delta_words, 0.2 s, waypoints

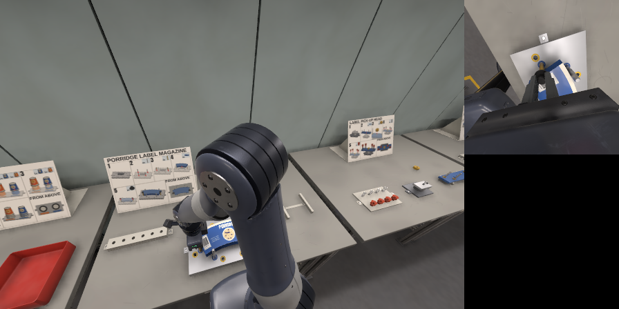R -133 649 257, 0 100 0, -24 0 97, 16. Base. Head -14 39. Camera 1623, 0 63 78, 100 0 0

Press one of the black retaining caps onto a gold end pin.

R down 5 tipaway 0 close 16 B500500500
